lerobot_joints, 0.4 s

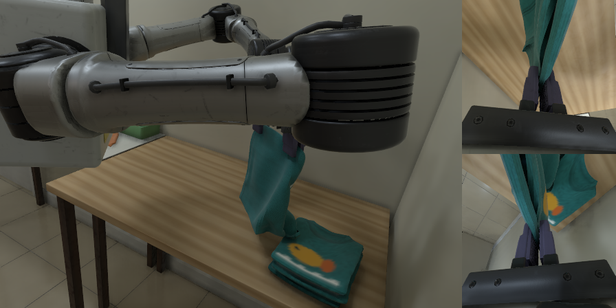R joints 105 36 -98 114 96 -83 -25, 471 -115 302, 10 2 -99, 97 22 10, 7. L joints 109 21 -102 113 99 -80 12, 441 24 300, 10 2 -99, -97 -21 -10, 7. Torso joints 357. Base. Camera 189 -672 533, 23 89 -40, 97 -20 12
{"right_j1.pos": 104.7, "right_j2.pos": 35.9, "right_j3.pos": -98.2, "right_j4.pos": 114.4, "right_j5.pos": 95.6, "right_j6.pos": -83.2, "right_j7.pos": -24.7, "right_grip.pos": 7, "left_j1.pos": 108.8, "left_j2.pos": 21.1, "left_j3.pos": -101.7, "left_j4.pos": 112.5, "left_j5.pos": 98.7, "left_j6.pos": -80.1, "left_j7.pos": 11.5, "left_grip.pos": 8, "t1.pos": 357.4, "forward.pos": 0.0, "left.pos": 0.0, "turn_left.pos": 0.0}

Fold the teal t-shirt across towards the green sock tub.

{"right_j1.pos": 103.6, "right_j2.pos": 32.5, "right_j3.pos": -96.7, "right_j4.pos": 114.1, "right_j5.pos": 98.1, "right_j6.pos": -84.1, "right_j7.pos": -33.6, "right_grip.pos": 7, "left_j1.pos": 109.4, "left_j2.pos": 24.1, "left_j3.pos": -101.2, "left_j4.pos": 120.2, "left_j5.pos": 101.4, "left_j6.pos": -79.8, "left_j7.pos": 27.6, "left_grip.pos": 7, "t1.pos": 357.1, "forward.pos": 0.0, "left.pos": 0.0, "turn_left.pos": 0.0}
